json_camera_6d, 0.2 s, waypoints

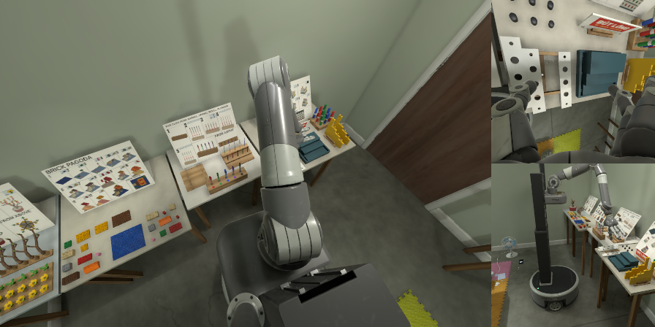R 280 -110 1127, 25 18 95, 83 -54 -12, 136, tips 0 -81 176, 30 124 157, 0 78 178, -30 121 160. Base. Head -20 58. Camera 1832, 0 -53 -85
{"arm": {"position": [0.280, -0.110, 1.127], "rotation": [-0.492, -0.822, 0.286, 0.832, -0.540, -0.122], "gripper": 0.136, "thumb": [0.000, -0.081, 0.176], "index": [0.030, 0.124, 0.157], "middle": [0.000, 0.078, 0.178], "ring": [-0.030, 0.121, 0.160]}, "base": [0.000, 0.000, 0.000], "head": [-0.347, 1.013]}

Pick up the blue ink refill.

{"arm": {"position": [0.259, -0.126, 1.120], "rotation": [-0.557, -0.780, 0.284, 0.805, -0.592, -0.048], "gripper": 0.118, "thumb": [0.000, -0.074, 0.176], "index": [0.030, 0.124, 0.157], "middle": [0.000, 0.066, 0.178], "ring": [-0.030, 0.124, 0.157]}, "base": [0.000, 0.000, 0.000], "head": [-0.347, 1.013]}
